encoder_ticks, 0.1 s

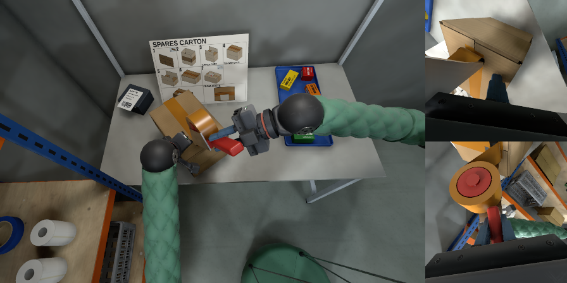R joints 31 35 -49 129 46 -53 -47, 621 49 366, 40 78 -48, -72 -6 -70, 22. L joints 17 20 -22 112 33 -85 42, 743 121 208, 41 -35 -84, -8 91 -41, 0. Torso joints 916. Base. Camera 414 157 845, 40 -19 -90, -52 -85 -6
2395,2445,1494,3514,2569,1442,1508,22,2238,2279,1793,3321,2418,1080,2528,0,916,0,0,2048

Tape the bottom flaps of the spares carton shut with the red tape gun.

2353,2460,1487,3552,2508,1466,1505,0,2238,2278,1790,3315,2416,1082,2526,0,916,0,0,2048
